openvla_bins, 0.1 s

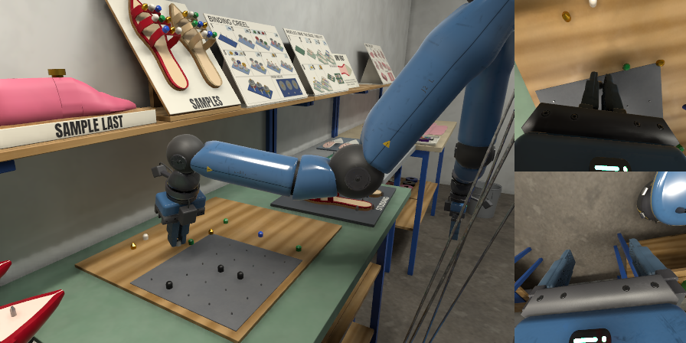R 747 225 1341, 0 96 28, -53 24 -81, 94. L -182 150 803, -20 83 52, 81 -16 56, 12. Base. Camera 1243, 0 -96 -28

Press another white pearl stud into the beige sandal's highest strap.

128 128 128 128 128 128 255 142 123 140 128 137 131 0 128 128 128
